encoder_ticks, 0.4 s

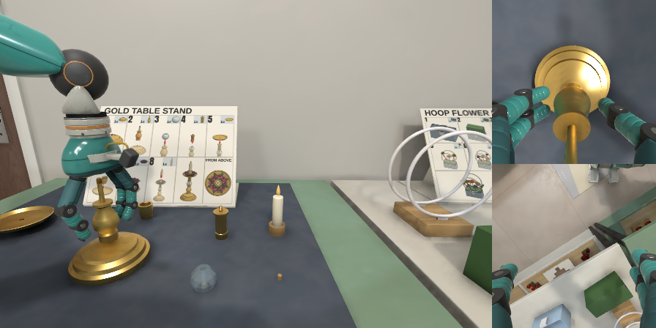R joints 109 83 -84 104 112 -93 -46, 424 -303 309, 0 0 -100, 0 100 0, 126, tips 0 -75 146, 12 74 147, -12 74 147. L joints 66 96 -77 109 95 -67 38, 370 446 90, -1 0 -100, -98 -19 1, 55, tips 0 36 146, 12 -35 147, -12 -35 147. Torso joints 485. Base. Camera 188 49 290, 82 50 -26, 52 -85 0
3285,2992,1091,3233,3318,988,1524,126,0,-75,146,12,74,147,-12,74,147,2797,3145,1173,3285,3123,1286,2480,55,0,36,146,12,-35,147,-12,-35,147,485,0,0,2048

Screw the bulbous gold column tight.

3286,2993,1092,3232,3319,987,1524,126,0,-75,146,12,74,147,-12,74,147,2787,3142,1189,3285,3120,1280,3115,54,0,36,146,12,-35,147,-12,-35,147,485,0,0,2048
